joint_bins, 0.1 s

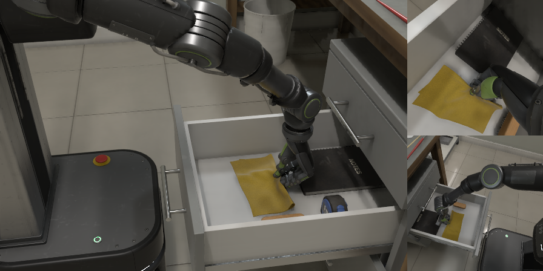R joints 73 12 47 42 116 46 -148, 500 -88 26, -58 6 -81, 81 -7 -59, 0, tips 16 46 112, 25 59 112, 6 59 114, -11 54 112, -28 55 99. Torso joints 470. Camera 210 -893 752, 11 80 -59, 99 -14 -1

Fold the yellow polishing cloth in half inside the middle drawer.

130 128 126 131 126 126 131 0 128 121 129 128 132 129 128 132 128 128 133 128 128 132 128 128
